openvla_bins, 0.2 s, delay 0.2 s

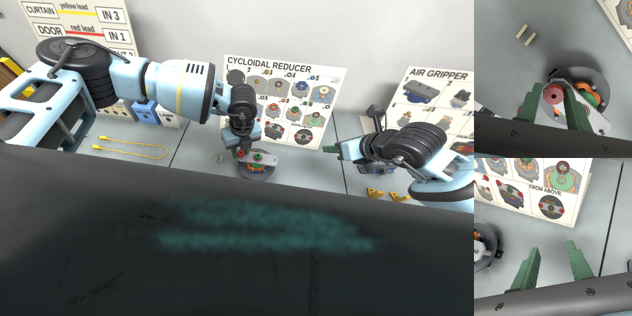R 305 -35 537, -18 -5 98, 95 -26 16, 40. L 12 -18 582, 0 54 84, 94 -29 19, 34. Base. Camera 1430, 0 -54 -84

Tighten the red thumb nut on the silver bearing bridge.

128 128 128 128 128 128 92 128 128 128 128 87 63 79 128 128 128
